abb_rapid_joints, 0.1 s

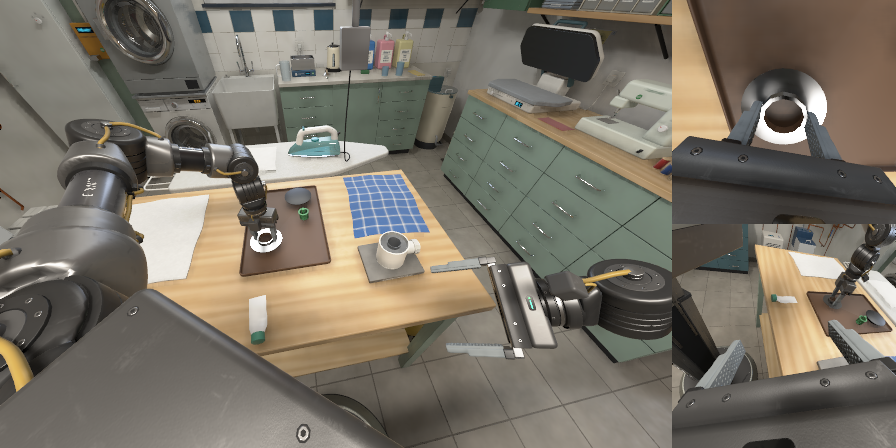R joints 57 40 -42 134 -64 19 -131, 345 -56 261, -26 85 -46, 78 46 42, 110. L joints 95 61 -119 97 -66 0 -34, 468 481 30, 0 0 -100, 36 -93 0, 56. Torso joints 804. Base. Camera 122 36 621, 62 31 -72, 45 -90 0
T_ROB_R: MoveAbsJ [57.1,39.9,-42.3,133.8,-64.2,19.4,-130.6], vmax, fine, tool0;
T_ROB_R: g_MoveTo 110.0;
T_ROB_L: MoveAbsJ [95.0,60.9,-118.8,96.6,-65.6,-0.1,-33.8], vmax, fine, tool0;
T_ROB_L: g_MoveTo 55.7;
Set_torso [804.2];
Set_base [0.0,0.0,0.0];

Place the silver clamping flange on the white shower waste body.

T_ROB_L: MoveAbsJ [95.5,61.1,-118.7,96.9,-66.1,0.0,-33.7], vmax, fine, tool0;
T_ROB_L: g_MoveTo 44.0;
